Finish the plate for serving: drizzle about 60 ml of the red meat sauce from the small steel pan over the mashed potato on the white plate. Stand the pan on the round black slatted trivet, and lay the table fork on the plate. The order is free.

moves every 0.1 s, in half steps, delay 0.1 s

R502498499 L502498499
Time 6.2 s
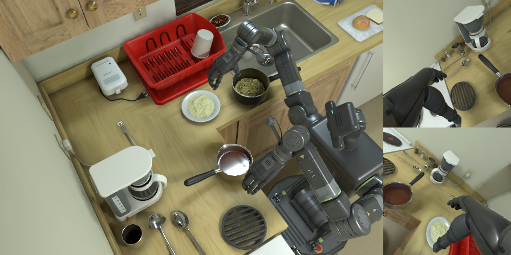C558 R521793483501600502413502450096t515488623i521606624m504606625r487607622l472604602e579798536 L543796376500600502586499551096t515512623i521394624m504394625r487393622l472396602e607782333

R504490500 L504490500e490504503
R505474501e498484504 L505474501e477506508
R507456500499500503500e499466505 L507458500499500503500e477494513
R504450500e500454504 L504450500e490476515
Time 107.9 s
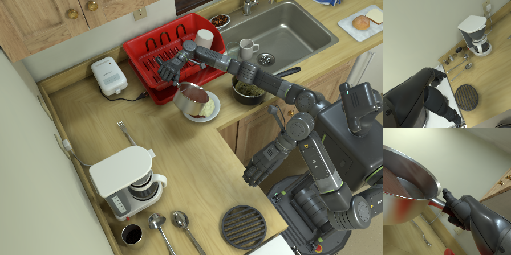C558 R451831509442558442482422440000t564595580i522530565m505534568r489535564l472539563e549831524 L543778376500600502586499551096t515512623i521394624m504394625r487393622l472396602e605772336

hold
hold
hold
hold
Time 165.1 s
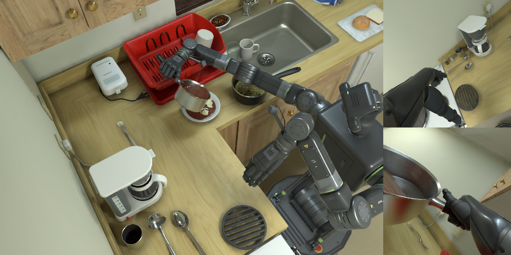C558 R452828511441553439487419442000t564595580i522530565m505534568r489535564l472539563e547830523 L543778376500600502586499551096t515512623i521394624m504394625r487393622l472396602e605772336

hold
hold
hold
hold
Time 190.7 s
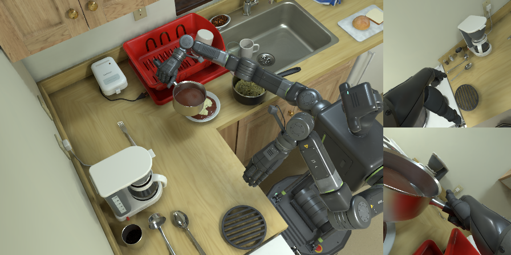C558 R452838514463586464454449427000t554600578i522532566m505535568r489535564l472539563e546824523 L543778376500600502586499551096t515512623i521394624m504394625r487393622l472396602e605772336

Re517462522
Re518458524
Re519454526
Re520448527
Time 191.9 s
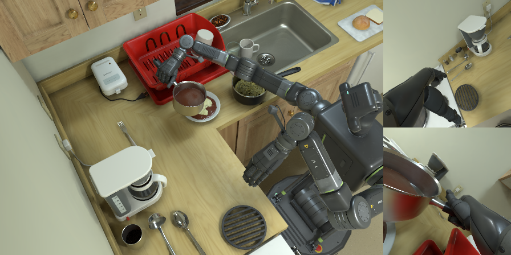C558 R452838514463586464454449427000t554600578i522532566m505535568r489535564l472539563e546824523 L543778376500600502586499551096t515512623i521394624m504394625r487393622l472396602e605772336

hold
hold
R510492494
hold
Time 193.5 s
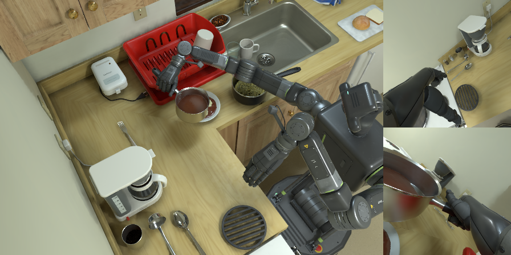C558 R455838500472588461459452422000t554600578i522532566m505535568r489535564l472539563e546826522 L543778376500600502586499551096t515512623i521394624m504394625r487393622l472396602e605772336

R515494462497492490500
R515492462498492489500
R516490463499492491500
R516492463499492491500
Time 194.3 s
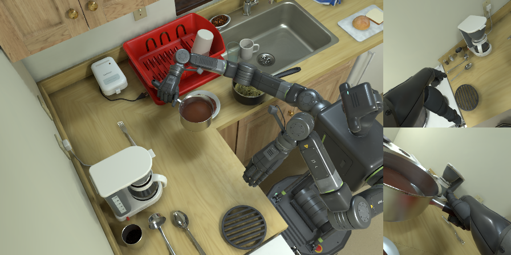C558 R458837485480590461466456417000t554600578i522532566m505535568r489535564l472539563e544828519 L543778376500600502586499551096t515512623i521394624m504394625r487393622l472396602e605772336

R514494476498494492500
R513494479499496491500
R511494480499496491500
R509492483
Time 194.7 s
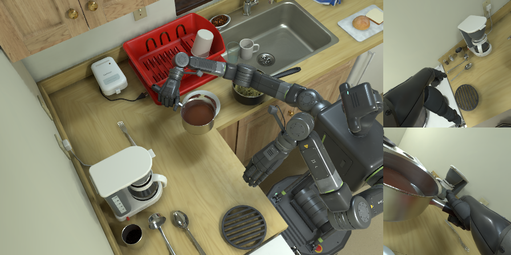C558 R459838480483590461468457416000t554600578i522532566m505535568r489535564l472539563e543829518 L543778376500600502586499551096t515512623i521394624m504394625r487393622l472396602e605772336

R507492489
R508492493499498494500
hold
hold
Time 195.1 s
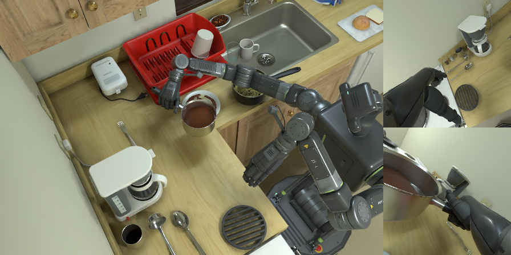C558 R460838478484591461469458415000t554600578i522532566m505535568r489535564l472539563e543829518 L543778376500600502586499551096t515512623i521394624m504394625r487393622l472396602e605772336

hold
hold
hold
R504492502
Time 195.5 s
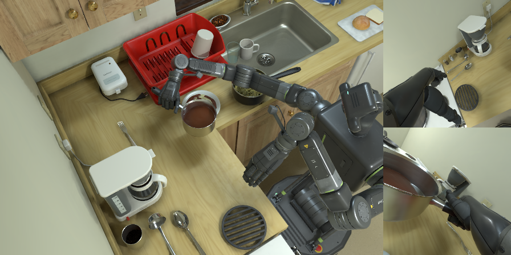C558 R460838478484591461469458415000t554600578i522532566m505535568r489535564l472539563e543829518 L543778376500600502586499551096t515512623i521394624m504394625r487393622l472396602e605772336

hold
hold
hold
Re504494507
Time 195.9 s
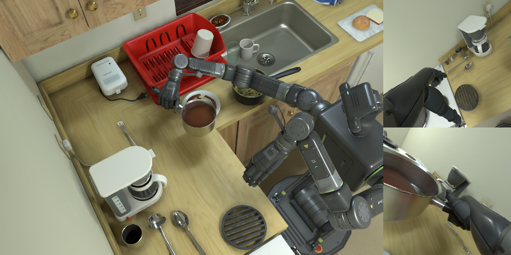C558 R459838478484591461469458415000t554600578i522532566m505535568r489535564l472539563e542829517 L543778376500600502586499551096t515512623i521394624m504394625r487393622l472396602e605772336

Re507486512
Re509476516
Re509468520
Re512458525
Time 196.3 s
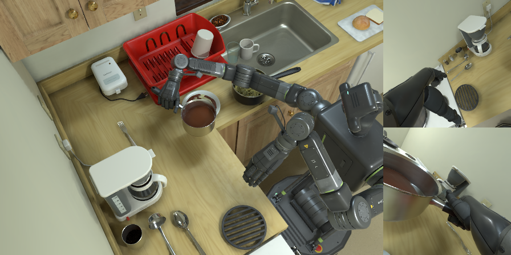C558 R459838478484591461469458415000t554600578i522532566m505535568r489535564l472539563e542828518 L543778376500600502586499551096t515512623i521394624m504394625r487393622l472396602e605772336

Re514448529
Re516440532
Re518430536
Re519422537
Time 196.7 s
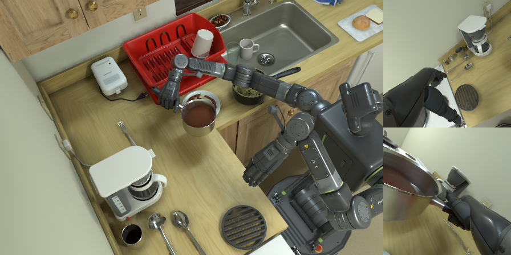C558 R459838478484591461469458415000t554600578i522532566m505535568r489535564l472539563e542828518 L543778376500600502586499551096t515512623i521394624m504394625r487393622l472396602e605772336

Re521414541
Re524406542
Re525400543
Re525392543
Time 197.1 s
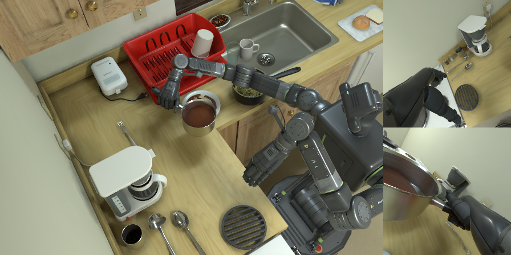C558 R459838478484591461469458415000t554600578i522532566m505535568r489535564l472539563e542828518 L543778376500600502586499551096t515512623i521394624m504394625r487393622l472396602e605772336

Re510462522
Re510462522
Re510462522
Re510462522
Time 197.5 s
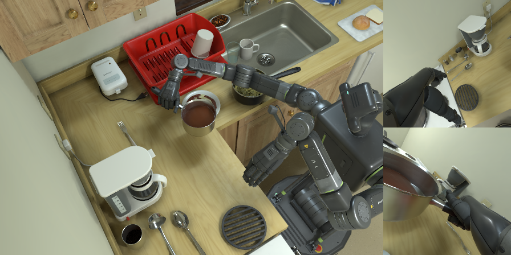C558 R459838478484591461469458415000t554600578i522532566m505535568r489535564l472539563e542828518 L543778376500600502586499551096t515512623i521394624m504394625r487393622l472396602e605772336

Re510462522
Re510462522
Re510462522
Re510462522
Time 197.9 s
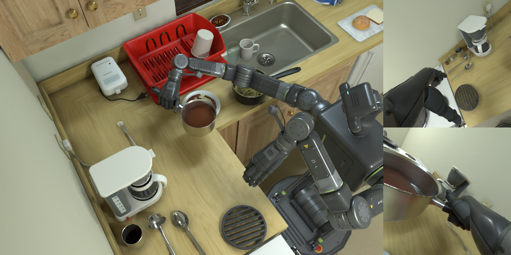C558 R459838478484591461469458415000t554600578i522532566m505535568r489535564l472539563e542828518 L543778376500600502586499551096t515512623i521394624m504394625r487393622l472396602e605772336

Re510462522
Re510462522
Re510462522
Re510462522
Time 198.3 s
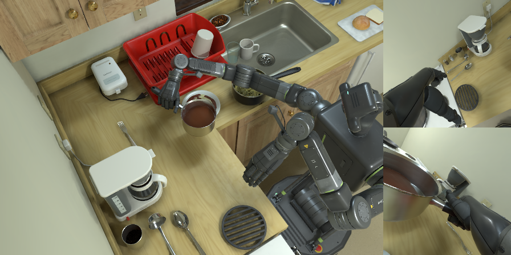C558 R459838478484591461469458415000t554600578i522532566m505535568r489535564l472539563e542828518 L543778376500600502586499551096t515512623i521394624m504394625r487393622l472396602e605772336

Re510462522
Re510462522
Re510462522
Re510462522
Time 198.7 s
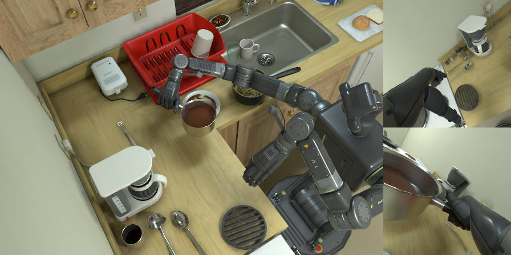C558 R459838478484591461469458415000t554600578i522532566m505535568r489535564l472539563e542828518 L543778376500600502586499551096t515512623i521394624m504394625r487393622l472396602e605772336

hold
hold
hold
hold
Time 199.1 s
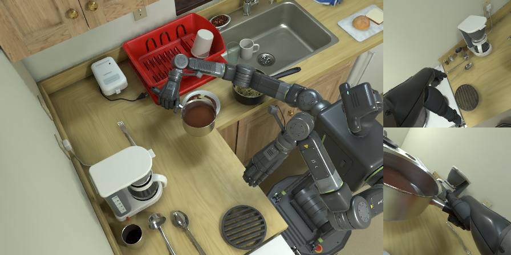C558 R459838478484591461469458415000t554600578i522532566m505535568r489535564l472539563e542828518 L543778376500600502586499551096t515512623i521394624m504394625r487393622l472396602e605772336

L504496500
R504490500e496508489 L504494500
R506488499e495508487 L504492500e496494505
R506486499e497504486 L504492500e497490502
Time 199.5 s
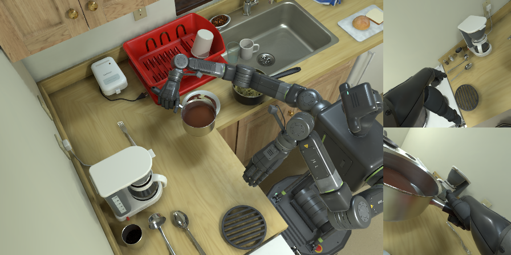C558 R459838478484591461469458415000t554600578i522532566m505535568r489535564l472539563e542830517 L543778376500600502586499551096t515512623i521394624m504394625r487393622l472396602e605772337

R504482500e499496487 L506488499e498486501
R506490499e494500485 L505496497e495496503
R506486499e495498487 L503492498e496492505
R504484500e495496487 L504488500e496490505
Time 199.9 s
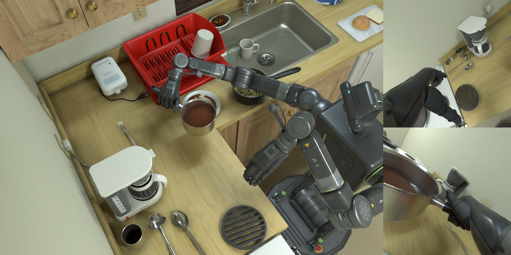C558 R460836478484591461469458415000t554600578i522532566m505535568r489535564l472539563e541829515 L543777376500600502586499551096t515512623i521394624m504394625r487393622l472396602e605770337

R504482500e495494487 L504488500e496488505
R506482499e496492484 L506488499e496490505
R507480500e496492489 L504488500e496488505
R506482499e496492489 L504486500e496488505
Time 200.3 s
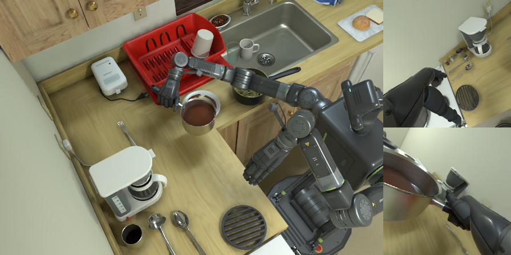C558 R459834478484591461469458415000t554600578i522532566m505535568r489535564l472539563e541828514 L543774376500600502586499551096t515512623i521394624m504394625r487393622l472396602e605768337

R504484500e497490486 L503488498e496488505
R504482500e497488486 L503486498e498486504
R505482501e497488488 L505488497e498488504
R506484499e497490488 L506488499e496490505
